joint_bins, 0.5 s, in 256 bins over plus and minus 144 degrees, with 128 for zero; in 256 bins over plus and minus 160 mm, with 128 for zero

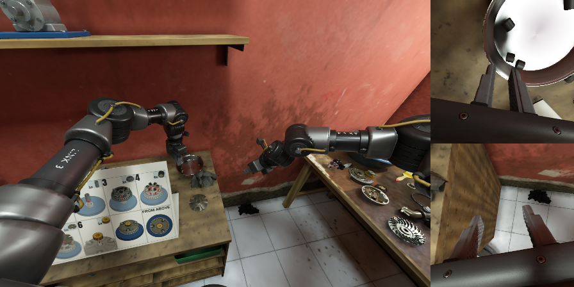R joints 97 25 -113 101 -45 -14 124, 608 -95 103, 39 32 -87, 63 -78 0, 55. L joints 96 17 -120 57 -75 21 95, 633 283 69, -9 6 -99, -57 -82 0, 19. Torso joints 734. Base. Camera 136 11 621, 77 11 -63, 14 -99 0

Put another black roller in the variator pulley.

128 128 128 128 128 128 128 128 127 123 125 121 127 131 125 45 128 128 128 128
